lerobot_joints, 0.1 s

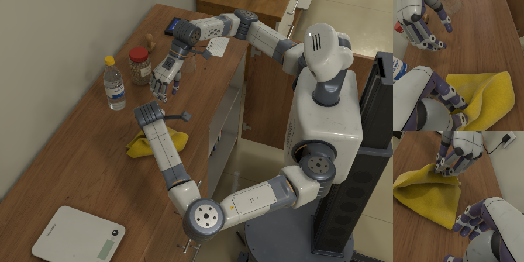R joints 87 45 -66 103 94 -71 0, 544 -101 887, 4 7 -100, 52 85 8, 36, tips 15 21 124, 21 72 126, 4 72 125, -12 73 122, -27 75 109. L joints 91 37 -71 93 104 -76 -22, 543 73 874, 0 3 -100, -19 98 3, 0, tips 13 -38 124, 21 -52 126, 4 -52 126, -13 -47 122, -28 -50 110. Torso joints 456. Base. Camera 279 1005 1987, 10 -65 -75, -99 -15 0
{"right_j1.pos": 87.3, "right_j2.pos": 45.1, "right_j3.pos": -65.9, "right_j4.pos": 103.3, "right_j5.pos": 93.5, "right_j6.pos": -70.7, "right_j7.pos": -0.1, "right_grip.pos": 37, "right_thumb_x.pos": 14.8, "right_thumb_y.pos": 21.4, "right_thumb_z.pos": 124.4, "right_index_x.pos": 21.0, "right_index_y.pos": 72.4, "right_index_z.pos": 125.6, "right_middle_x.pos": 4.1, "right_middle_y.pos": 72.4, "right_middle_z.pos": 125.4, "right_ring_x.pos": -12.4, "right_ring_y.pos": 73.3, "right_ring_z.pos": 121.8, "right_little_x.pos": -27.2, "right_little_y.pos": 74.7, "right_little_z.pos": 109.1, "left_j1.pos": 90.8, "left_j2.pos": 36.6, "left_j3.pos": -71.2, "left_j4.pos": 92.7, "left_j5.pos": 104.4, "left_j6.pos": -76.5, "left_j7.pos": -21.9, "left_grip.pos": 0, "left_thumb_x.pos": 12.8, "left_thumb_y.pos": -38.0, "left_thumb_z.pos": 124.2, "left_index_x.pos": 21.1, "left_index_y.pos": -51.9, "left_index_z.pos": 126.1, "left_middle_x.pos": 4.1, "left_middle_y.pos": -52.2, "left_middle_z.pos": 125.9, "left_ring_x.pos": -12.7, "left_ring_y.pos": -46.7, "left_ring_z.pos": 121.8, "left_little_x.pos": -27.9, "left_little_y.pos": -49.5, "left_little_z.pos": 109.6, "t1.pos": 455.7, "forward.pos": 0.0, "left.pos": 0.0, "turn_left.pos": 0.0}

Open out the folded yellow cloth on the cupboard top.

{"right_j1.pos": 85.3, "right_j2.pos": 42.1, "right_j3.pos": -66.1, "right_j4.pos": 101.4, "right_j5.pos": 92.4, "right_j6.pos": -67.7, "right_j7.pos": -2.4, "right_grip.pos": 38, "right_thumb_x.pos": 14.9, "right_thumb_y.pos": 21.0, "right_thumb_z.pos": 124.6, "right_index_x.pos": 20.9, "right_index_y.pos": 72.7, "right_index_z.pos": 125.3, "right_middle_x.pos": 4.1, "right_middle_y.pos": 72.5, "right_middle_z.pos": 125.5, "right_ring_x.pos": -12.5, "right_ring_y.pos": 73.2, "right_ring_z.pos": 121.8, "right_little_x.pos": -27.1, "right_little_y.pos": 74.6, "right_little_z.pos": 109.1, "left_j1.pos": 91.1, "left_j2.pos": 40.7, "left_j3.pos": -71.9, "left_j4.pos": 99.6, "left_j5.pos": 99.6, "left_j6.pos": -73.0, "left_j7.pos": -9.3, "left_grip.pos": 0, "left_thumb_x.pos": 19.9, "left_thumb_y.pos": -71.6, "left_thumb_z.pos": 106.8, "left_index_x.pos": 19.3, "left_index_y.pos": -31.4, "left_index_z.pos": 116.1, "left_middle_x.pos": 5.1, "left_middle_y.pos": -41.1, "left_middle_z.pos": 119.9, "left_ring_x.pos": -12.6, "left_ring_y.pos": -46.6, "left_ring_z.pos": 121.8, "left_little_x.pos": -27.8, "left_little_y.pos": -49.5, "left_little_z.pos": 109.6, "t1.pos": 455.7, "forward.pos": -0.1, "left.pos": 0.1, "turn_left.pos": 0.0}
